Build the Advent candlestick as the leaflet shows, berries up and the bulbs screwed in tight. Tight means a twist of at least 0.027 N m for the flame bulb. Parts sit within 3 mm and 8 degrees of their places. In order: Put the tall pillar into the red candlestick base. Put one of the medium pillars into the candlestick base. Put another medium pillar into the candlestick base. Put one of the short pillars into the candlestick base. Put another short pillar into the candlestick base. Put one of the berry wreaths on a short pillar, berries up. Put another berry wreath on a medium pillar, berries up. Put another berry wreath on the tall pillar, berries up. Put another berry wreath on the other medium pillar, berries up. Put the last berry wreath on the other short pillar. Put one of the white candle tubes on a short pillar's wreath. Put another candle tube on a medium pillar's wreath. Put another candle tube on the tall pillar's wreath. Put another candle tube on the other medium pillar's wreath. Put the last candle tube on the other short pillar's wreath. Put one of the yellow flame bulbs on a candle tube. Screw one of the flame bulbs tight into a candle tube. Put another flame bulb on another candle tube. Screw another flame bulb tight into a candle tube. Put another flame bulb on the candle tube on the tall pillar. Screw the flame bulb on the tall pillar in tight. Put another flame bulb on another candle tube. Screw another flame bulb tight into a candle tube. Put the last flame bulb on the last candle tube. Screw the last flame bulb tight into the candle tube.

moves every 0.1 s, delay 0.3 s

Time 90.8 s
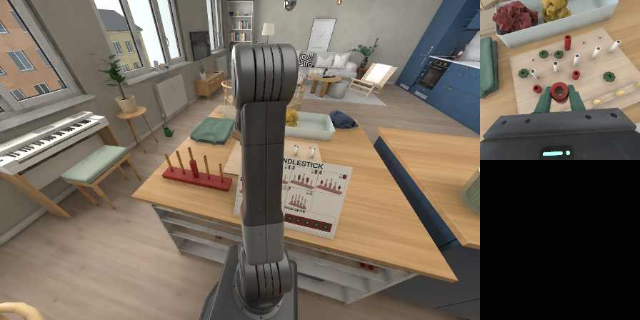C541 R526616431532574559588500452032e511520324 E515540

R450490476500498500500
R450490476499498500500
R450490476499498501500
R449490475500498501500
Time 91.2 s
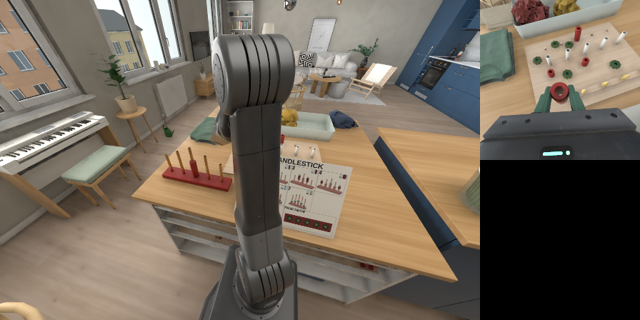C541 R504612420531574560589500454032e506517314 E515540

R450490475500498500500
R451490477499498500500
R454491479499498501500
R459494481500498501500
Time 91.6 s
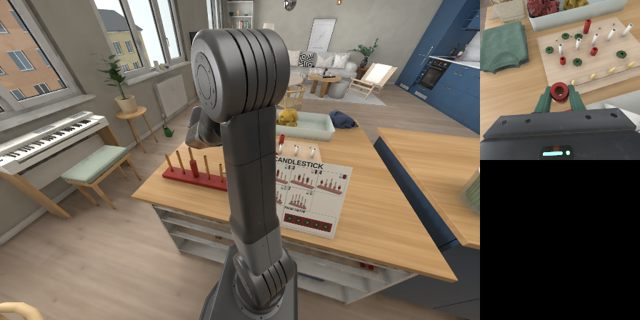C541 R483608409529574561590500457032e502516306 E515540

R468499484
R478505489499499500500
R489508495
R497509498
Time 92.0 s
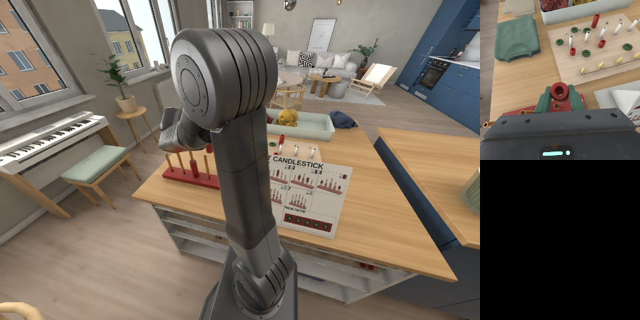C541 R464605400527574562591500460032e498516303 E515540

hold
R502501500
hold
hold
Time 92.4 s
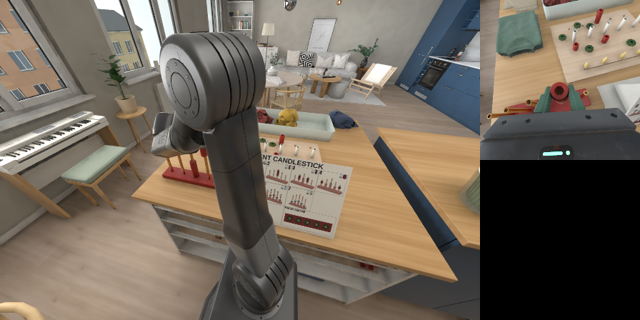C541 R460608398527575561592500460032e495516303 E515540

hold
hold
R502500499
R503500500
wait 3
